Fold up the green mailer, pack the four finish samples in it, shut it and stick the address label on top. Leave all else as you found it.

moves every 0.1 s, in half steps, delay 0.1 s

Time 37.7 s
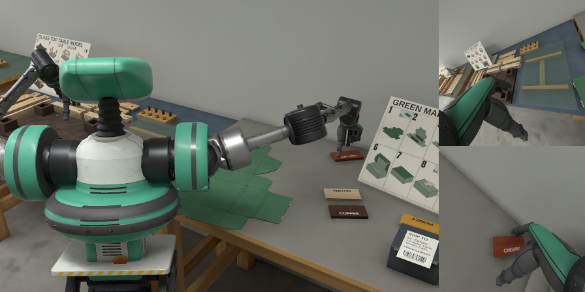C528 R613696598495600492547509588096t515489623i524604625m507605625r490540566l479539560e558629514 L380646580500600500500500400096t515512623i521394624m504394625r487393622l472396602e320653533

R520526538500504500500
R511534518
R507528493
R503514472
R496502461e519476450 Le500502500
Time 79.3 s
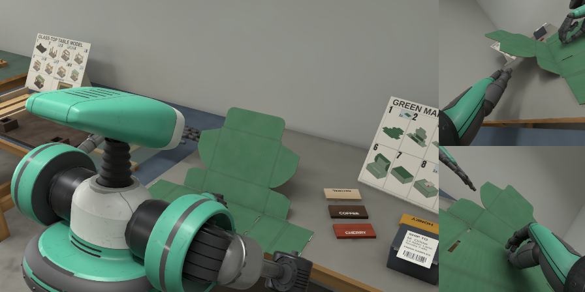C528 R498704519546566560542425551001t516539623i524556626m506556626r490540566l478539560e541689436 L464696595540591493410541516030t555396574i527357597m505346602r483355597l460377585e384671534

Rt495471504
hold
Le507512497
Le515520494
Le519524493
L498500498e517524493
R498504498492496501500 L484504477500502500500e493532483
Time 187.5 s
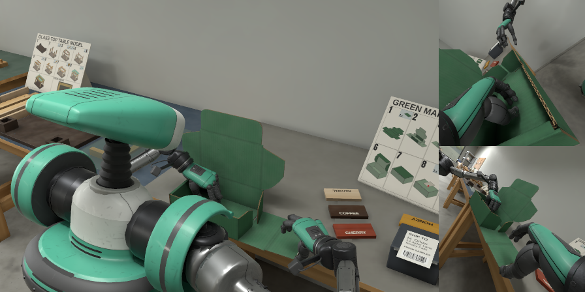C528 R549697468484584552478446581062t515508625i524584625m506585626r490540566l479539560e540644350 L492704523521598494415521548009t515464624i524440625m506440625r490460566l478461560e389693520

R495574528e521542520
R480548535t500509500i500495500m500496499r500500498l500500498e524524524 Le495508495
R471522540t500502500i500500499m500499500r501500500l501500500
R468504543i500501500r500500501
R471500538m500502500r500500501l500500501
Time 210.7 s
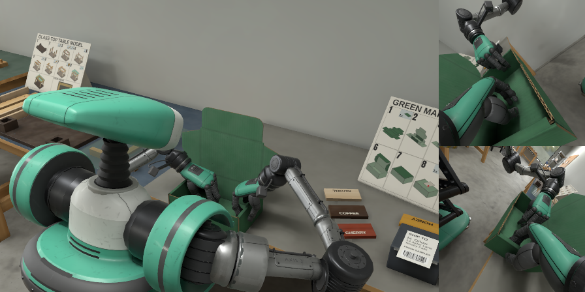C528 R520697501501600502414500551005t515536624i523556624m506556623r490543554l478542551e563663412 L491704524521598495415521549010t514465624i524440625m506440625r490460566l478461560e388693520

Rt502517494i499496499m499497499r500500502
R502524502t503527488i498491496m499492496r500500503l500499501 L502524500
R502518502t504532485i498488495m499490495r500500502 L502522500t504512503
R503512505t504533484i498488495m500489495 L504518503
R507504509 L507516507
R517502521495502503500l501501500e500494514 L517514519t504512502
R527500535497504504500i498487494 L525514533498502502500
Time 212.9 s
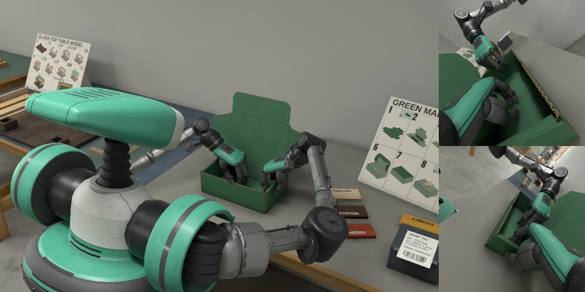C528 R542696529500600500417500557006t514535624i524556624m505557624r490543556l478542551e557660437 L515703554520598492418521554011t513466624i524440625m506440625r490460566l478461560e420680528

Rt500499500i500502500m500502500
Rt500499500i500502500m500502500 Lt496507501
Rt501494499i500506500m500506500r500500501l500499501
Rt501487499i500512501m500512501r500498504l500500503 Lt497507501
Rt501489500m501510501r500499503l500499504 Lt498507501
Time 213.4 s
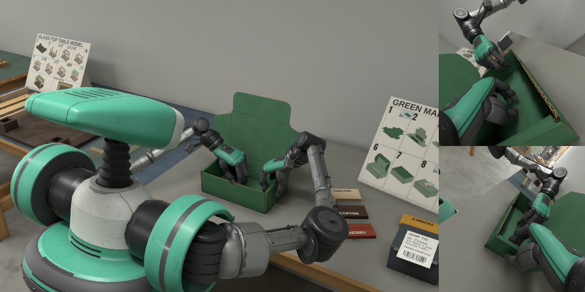C528 R542696529500600500418500557020t515529624i524563624m505564624r490543557l478541552e557660437 L515703554520598493418521554010t512466624i524440625m506440625r490460566l478461560e420680528

Rt500494500i500507501r500498506l501498506
Rm501502500r500500504l501498504 Lt499507502
R502504500r500500504l500500502
Ri500501500r500500503l500500502 Lt499507502
Rr500500504 Lt500507502
Rr500500504
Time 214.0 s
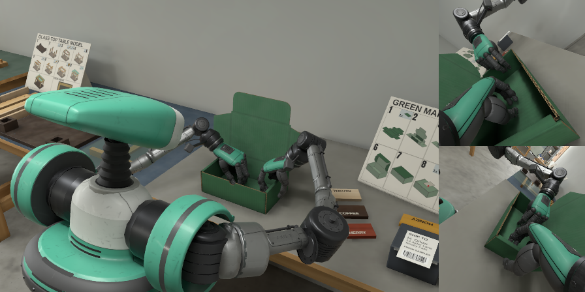C528 R542696529500600500418500557033t515522624i524571625m506570625r490541563l478540558e557660437 L515703554520598493418521554010t513465624i524440625m506440625r490460566l478461560e420680528

Rr500500505l501499501 Lt501507501
Rr500499505
R502508502r500499505 Lt501508501
Rr500500505 Lt502508502
R502506502m500501501 L500510502
R502494502 L500494502
R502474502 L500472502t503507502
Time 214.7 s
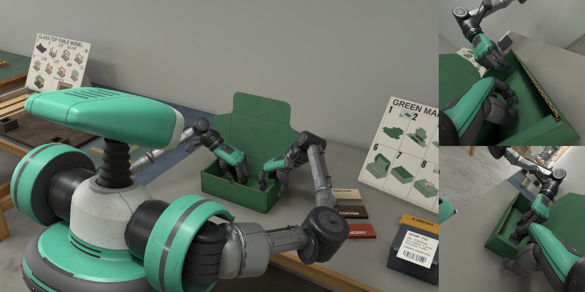C528 R542695529500600501418500557033t515522624i524571625m506571625r490539567l479539560e557660437 L515703554520598493418521554011t513466624i524440625m506440625r490460566l478461560e421680529

R500444502 L500438502
R500420500t500497501i500503500m500502500r500500499 L500408500t500497499
R509420493500504500500r500500498 L498396498t499494499
R520436487500510500500i500503500m500503499 L496402499t499495499i500499500m500499500
R538462478500520500500t500493500i500507500m500507500r500500498 L485416506500498502500
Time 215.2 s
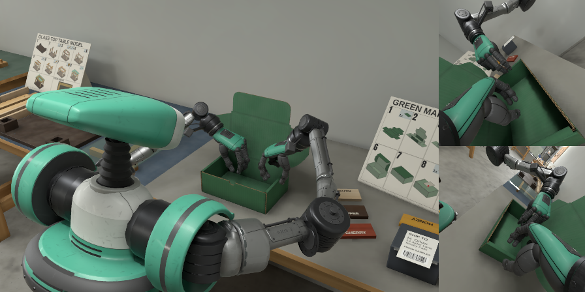C528 R543680528500600500419500558038t515520625i524574625m506573626r490540568l479539560e558653438 L514685554520598493418521554013t515468625i524440625m506440625r490460566l478461560e423671532

R552482470500526500500t500499500i500502500m500502500r500500498e522490455 L467432513500494502500t500501499i500498500m500497500
R561494464500530500500t500494500i500506500m500506500e523494445 L435460524501488506500t500503499i500496500m500496500
R563494462500532500500t500498500i500501500m500501500e520496444 L409486533501482508500t500502500i500498500m500498500
R568502459500534500500t500493500i500507500m500507500e518500440 L394500541498478510500t500506500i500494500m500495500
R574508456500538500500t500498500i500501500m500501500 L392504541498478510500t500503500i500497500m500497500
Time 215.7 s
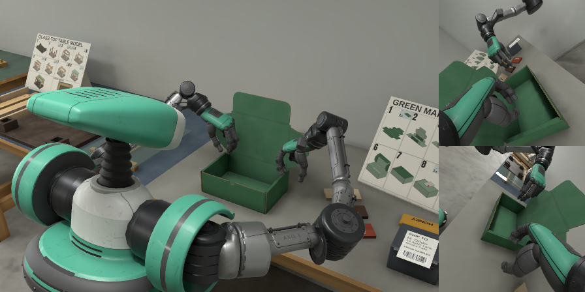C528 R558675520500600500436500577050t515514625i524579625m506579625r490540566l479539560e563652424 L500673560517598495413517545018t515470624i524437625m506437625r490460566l478461560e411670535

R584520445500544500500t500494500i500506500m500506500 L392506541500478510500t500508500i500493500m500493500e414504504
R594526439500548502500t500498500i500502500m500502500 L394504541500480510500t500502500i500498500m500498500
R598530433500550500500t500493500i500507500m500507500 L398502538500480510500t500507500i500494500m500494500
R600532434498550500500t500498500i500502500m500502500 L411502534499482508500t500502500i500498500m500498500
R594530437498548500500t500493500i500507500m500507500 L435502526499488506500t500506500i500495500m500494500
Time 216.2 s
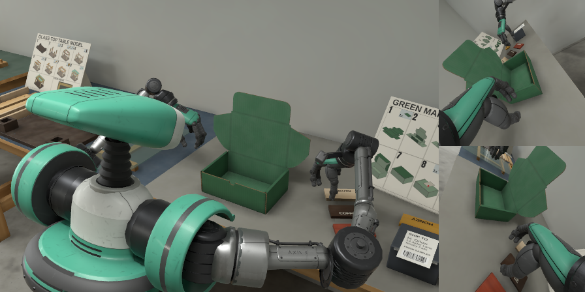C528 R580681505500600501472499596064t515507625i524587626m506586625r490540566l479539560e565653404 L472674571509600498404510528033t515477624i524429625m506429625r490460566l478461560e391671535

R582528445500542500500t500492500i500507500m500508500 L459502515499492506500
R559520461500530498500 L481502507m500497500
R539512476500520498500
R518506489
hold
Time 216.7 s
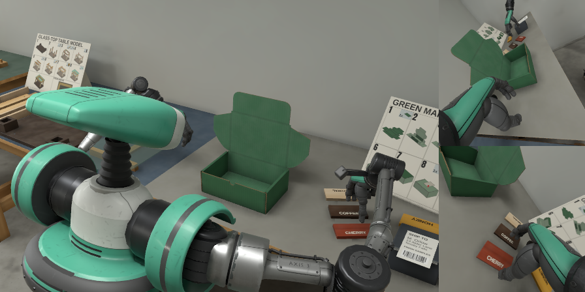C528 R597687494500600500501500600081t514499625i524594626m506595625r490540566l479539560e564653395 L465674574507600498403507523041t515482624i524425625m507425626r490460566l478461560e387670535

R498500500500500500500
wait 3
R498498500 L500498500
R498498498 L498496498
hold
hold
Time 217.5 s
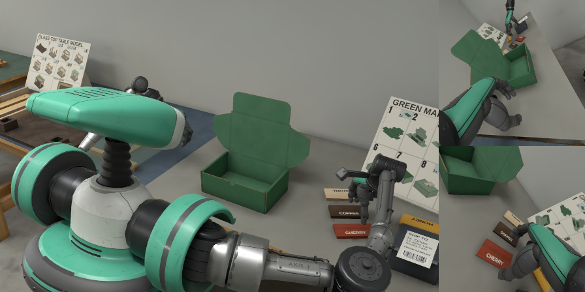C528 R597687494500600500501500600081t514499625i524594626m506595625r490540566l479539560e564652395 L464674574507600498403507523041t515482624i524425625m507425626r490460566l478461560e387670535

hold
R500516502
R500534502t501503500i500498500m500498500r500500499l500500499e500502498
R502554502t501500500i500499500m500499500l500501500e498506498 L500500500
R504560503t500504501i500497501m500497500
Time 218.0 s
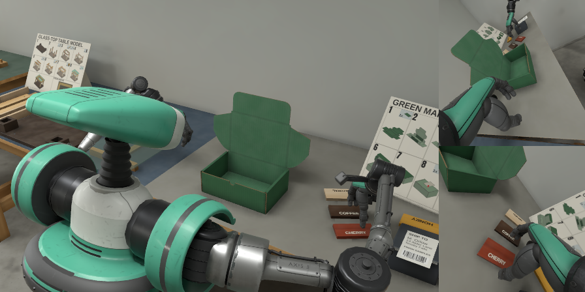C528 R597693494500600500501500600078t515500625i524593626m506594625r490540566l479539559e564653395 L464674574506600498403507523041t515482624i524425625m507425626r490460566l478461560e387670535

R502560502t500499500i500501500m500500499
R500552500m500501500
R500538500m500501500l500499500
R498526500
R498514500
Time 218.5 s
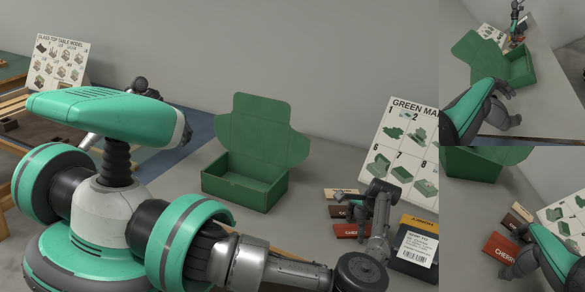C528 R597705494500600500501500600079t515499625i524594626m506594625r490540566l479539560e564656395 L464674574507600498403507523041t515482624i524425625m507425626r490460566l478461560e387670535

Rr500500501
Rm500499500
Rt500509500i499495500m500494500r500500499l500501499
Rt501524500i499488501m500487499r500500497l501500497
Rt502540496i499480500m500479498
Rt503543491i499478498m500479496r500500497l501501497
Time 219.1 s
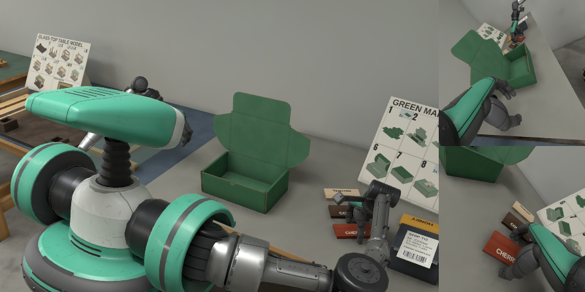C528 R597705494500600501501499600061t515509625i523586626m506585624r490540564l479539558e564656395 L464674574507600498403507523041t515482624i524425625m507425626r490460566l478461560e387670535

Rt503538487i499478495m500478495r500500497l501501497
Rt503538486i499476494m499476494r500500497
Rt503539486i499476495m499475494r500500497l500500498
Rm499477494r500500497l500500498
R500504498i498479496l500500498
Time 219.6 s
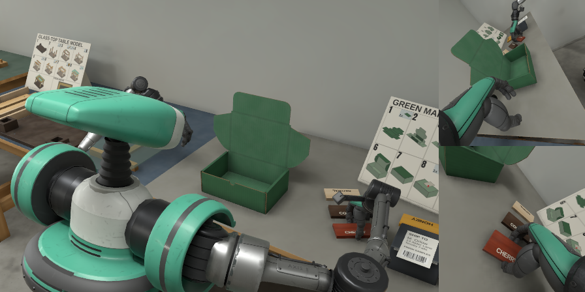C528 R597705495500600501501499600048t515515624i524579625m506579624r491540560l479540554e564656395 L464674574507600498403507523041t515482624i524425625m507425626r490460566l478461560e387670535

hold
Rr499501498l500501498
hold
hold
Rr500502499l500501499
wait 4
R500492498
R498478498
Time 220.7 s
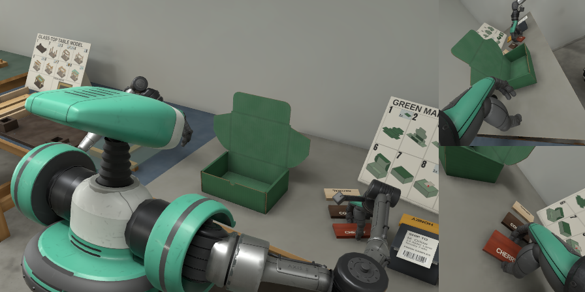C528 R597705495500600501501499600048t515516624i523579625m506579624r490542556l478542551e564656395 L464674574507600498403507523041t515482624i524425625m507425626r490460566l478461560e387670535

R493454503500498500500
R484436510500494500500
R466422521500484500500
R448420532500474500500
R432426545500462500500e506488550
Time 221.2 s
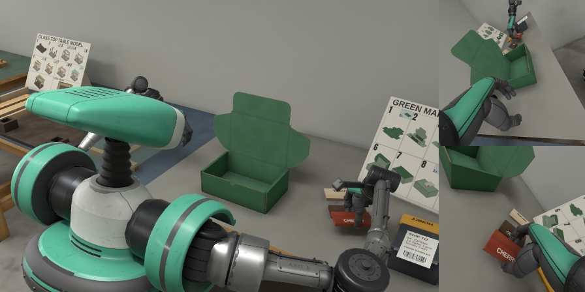C528 R592691497500600501493500600048t515516624i523579625m506579625r490542556l478542551e564654398 L464674574507600498403507523041t515482624i524425625m507425626r490460566l478461560e387670535

R418438553500452502500e505490566
R405452561500442502500e500494581
R398462566500438500500
R397468568500442500500
R400476566500448500500
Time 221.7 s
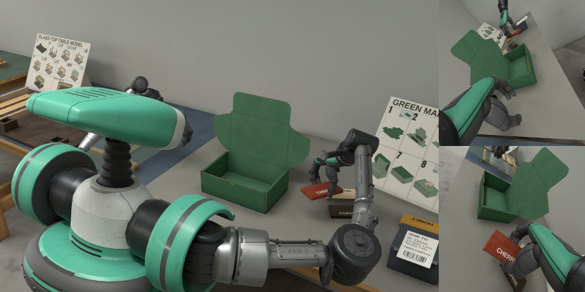C528 R570677513500600501448500586048t515516624i523579625m506579625r490542556l478542551e564652419 L464674574506600498403507523041t515482624i524425625m507425626r490460566l478461560e387670535

R399484568500458500500
R401494570500468500500e472492584
R403498573500476500500e466490581
R405502571500480500500e460492579
R405504571500482500500e454494578
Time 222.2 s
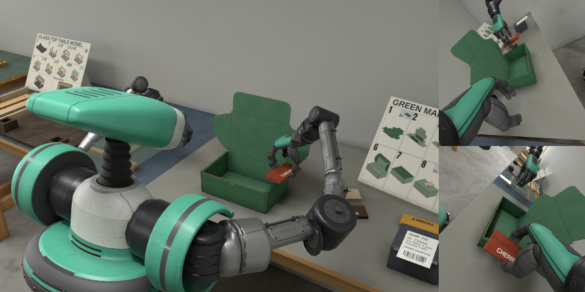C528 R544675531500600500424500565048t515516624i523579625m506579625r490542556l478542551e556651442 L464674574506600498403507523041t515482624i524425625m507425626r490460566l478461560e387670535

R409508568502484500500e453492575
R428524557502486500500
R451546538502490500500
R474570520
R490582509
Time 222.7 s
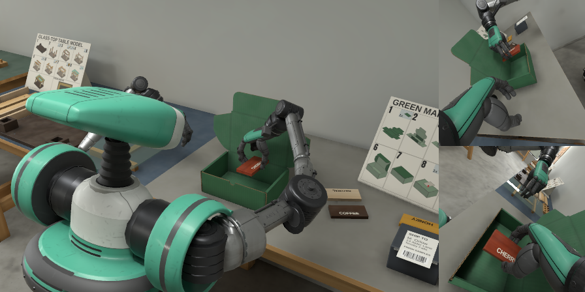C528 R526682546500600500416500555048t515516624i523579625m506579625r490542556l478542551e546653455 L464674574507600498403507523041t515482624i524425625m507425626r490460566l478461560e387670535

R499586504
R500580502
R500560502
R500540500
R500526500
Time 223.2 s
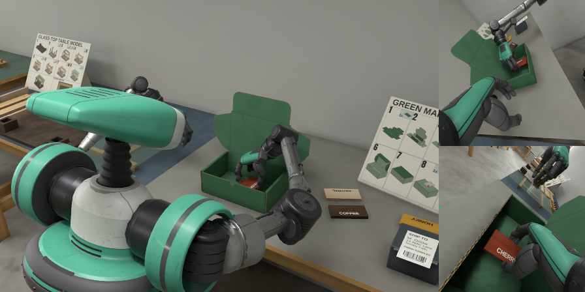C528 R525701547499600500416499555048t515516624i523579625m506579625r490542556l478542551e545661454 L464674574507600498403507523041t515482624i524425625m507425626r490460566l478461560e387670535

R500520498
hold
hold
Rt503541487m500477492r500501500
hold
R500500500500500500500
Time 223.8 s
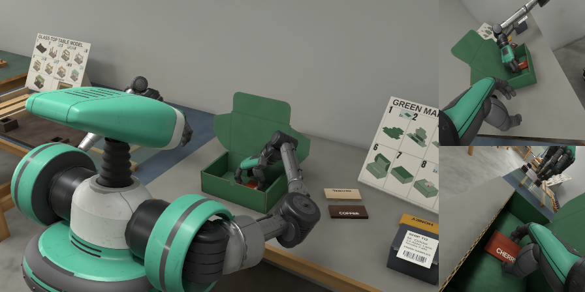C528 R525704547500600501417499555048t515515624i523579625m507579624r490543556l478542551e545662453 L464674574507600498403507523041t515482624i524425625m507425626r490460566l478461560e387670535

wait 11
Rt502539488i498481496m499479493
Rt501520497i499491499m499489498
Rt500499500i501500500m500499500
Ri500501500m500501500
R500500500t500499500i500502500m501502500
Rt500499500i500502500m500502500
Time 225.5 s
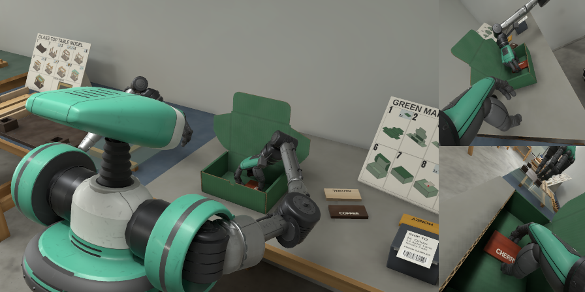C528 R525704547500600501417499555053t515512624i523581625m507581625r490543556l478542551e545662454 L464674574507600498403507523041t515482624i524425625m507425626r490460566l478461560e387670535

Rt500497500i500503500m500503500
R500488498t500490499i500509500m500509500r500500503l500499501
R501470496t500489499i500508500r500499504l500498505
R503440496500500500500t500494500i500504500m500505501r500496505l500498504
R503412496t500500501i500499500m499500501r500498505l501499506
R503396494t500503501r500500504
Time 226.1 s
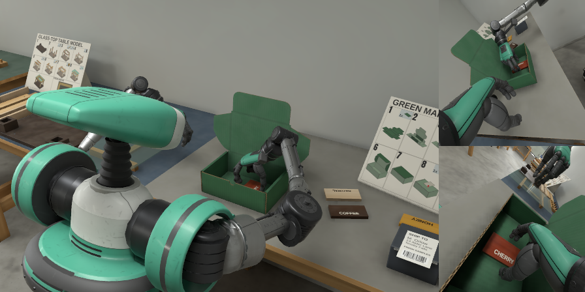C528 R526696546500600500417499555072t515503624i524589625m507590625r490540561l478540555e546658454 L465674574507600498403507523041t515482624i524425625m507425626r490460566l478461560e387670535

R504396490t500501500i500501500m499500500r500500504l501500504
R522414475498506500500i500501500r500500502l500500502e521462485
R552440456498514500500i500502500m500501500r500500502e538478458
R584470435500524500500t500498500i500502500m500502500r500500501e555496428
R603488420500530502500t500499500i500501500m500501500e558506406
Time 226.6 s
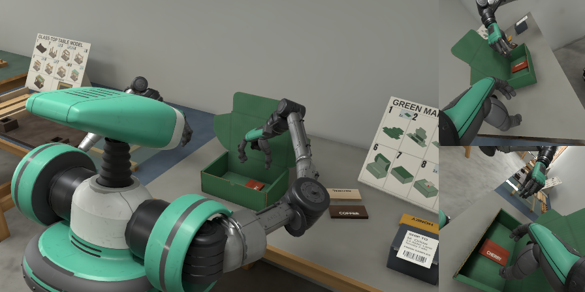C528 R533675540500600500420500561070t515504624i524589625m506589625r490541566l479539559e553651446 L464674574507600498403507523041t515482624i524425625m507425626r490460566l478461560e387670535

R614500416500534502500t500497500i500503500m500503500e553510399
R617504420498536502500t500499500i500501500m500501500e541510403
R619510435498542500500t500497500i500503500m500503500e530504416
R619518453498548500500t500499500i500501500m500501500e520502430
R620528472500556500500t500498500i500502500m500502500e513502447
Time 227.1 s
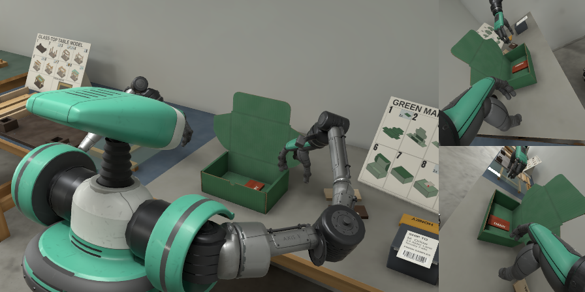C528 R562675520500600500445500584076t515501624i524592626m506592626r490540566l479539559e563653423 L464674574507600498403507523041t515482624i524425625m507425626r490460566l478461560e387670535

R622536484500562500500
R619538492500564500500t500498500i500502500m500502500
R609538494500560498500
R586532496498548498500
R559522498498534498500
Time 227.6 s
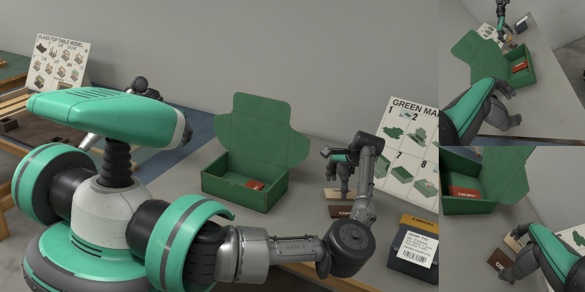C528 R592685516499600500495500600081t515499624i524595626m506595626r490540566l479539559e564654417 L464674574507600498403507523041t515482624i524425625m507425626r490460566l478461560e387670535

R532510501500518498500
hold
R502500500500502498500
hold
hold
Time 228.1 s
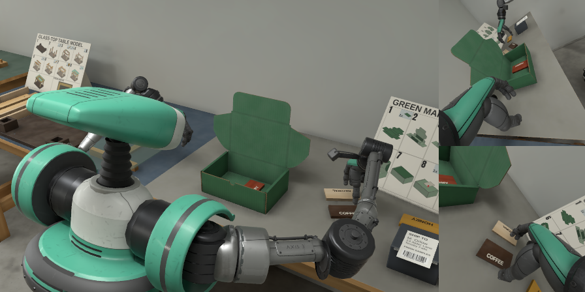C528 R598687516500600500508500600081t515499624i524595626m506595625r490540566l479539559e564654418 L464674574507600498403507523041t515482624i524425625m507425626r490460566l478461560e387670535

R498500500t500501500
R498514500500498500500
R500532500
R500550502500496500500i500499500m500499500
R500560502500496500500
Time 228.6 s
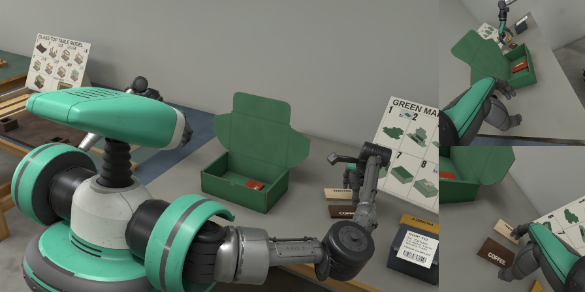C528 R598693516500600500506500600080t515500624i524595626m506595625r490540566l479539559e564656418 L464674574507600498403507523041t515482624i524425625m507425626r490460566l478461560e387670535

R500558500
R500550498e498512498
R500536500
R500524500
R500514500
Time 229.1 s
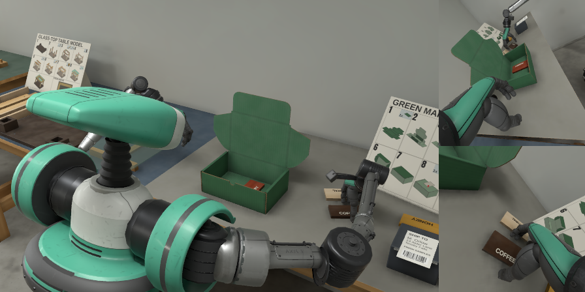C528 R598704516500600500505500600079t515500624i524594626m506594626r490540566l479539559e563660417 L464674574507600498403507523041t515482624i524425625m507425626r490460566l478461560e387670535

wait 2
Rt500503500i500498500m500497500
Rt500505500i500496500m500495500
Rt500505500i500496500
Rt500505500i500496500m500495500
Rt500505500i500496500m500495500
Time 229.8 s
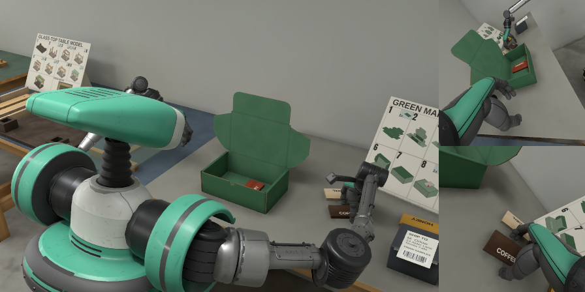C528 R598705516500600501505499600070t515505624i524589626m506591625r490540566l479539559e563660417 L464674574507600498403507523041t515482624i524425625m507425626r490460566l478461560e387670535

Rt500505500i500496500m500495500
Rt500505500i500496500m500495500
Rt500504500i500496500m500495500
Rt500504500i500496500m500495500
Rt500504500i500495500m500495500
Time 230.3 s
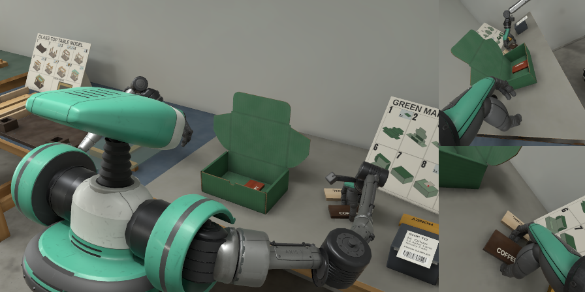C528 R598705516500600500505500600058t515511624i524585625m506584625r490540566l479539559e563660417 L464674574507600498403507523041t515482624i524425625m507425626r490460566l478461560e387670535

Rt500504500i500495500m500495500
Rt500504500i500495500m500495500
Rt500499500i500495500m500501500
Ri500495500m500501500
Ri500500499m501500500
Rt501517498i499493499m500492499r500500499l500500499
Rt502533493i499485498m500484497r500500497l500500497
Rt504543486i498479496m499479494l501500497
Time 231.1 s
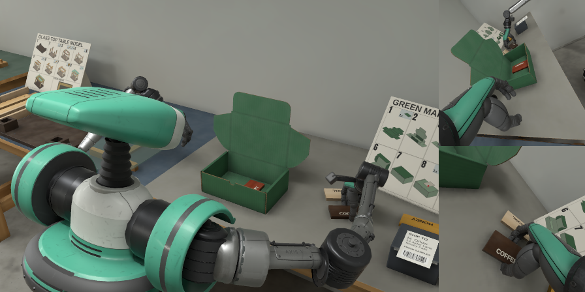C528 R598705516500600500505500600051t515514624i524580625m506580625r490540565l478539559e563660417 L464674574507600498403507523041t515482624i524425625m507425626r490460566l478461560e387670535

Rt503541487i498479496r500500497
Rt504542486i498476495m499478493r500500497l501501498
Rl500500498
Rr500500497l500500498
Rr500500497l500500498
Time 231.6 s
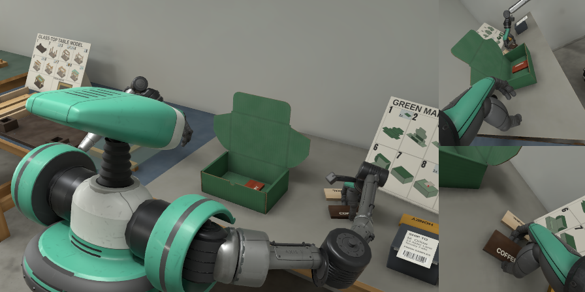C528 R598705516500600500505500600048t515516624i524579625m506579625r491540561l479540555e563660417 L464674574507600498403507523041t515482624i524425625m507425626r490460566l478461560e387670535

hold
Rr500501497l500501498
R500500500
R500490500
R498476500t503541486r499501499l500501499
R492452501500496500500
